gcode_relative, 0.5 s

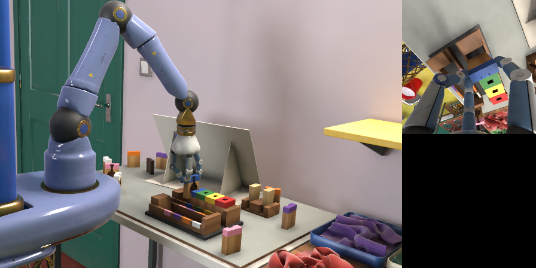R 406 -117 127, 4 0 -100, 52 -85 2, 35, tips 0 -8 146, 52 31 150, -7 4 146. Base. Camera -635 -1109 574, 73 65 -20, 68 -74 6

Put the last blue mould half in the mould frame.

G91 G1 X1.9 Y-6.1 Z-9.7 A-0.6 B-0.6 C0.5 S19.7
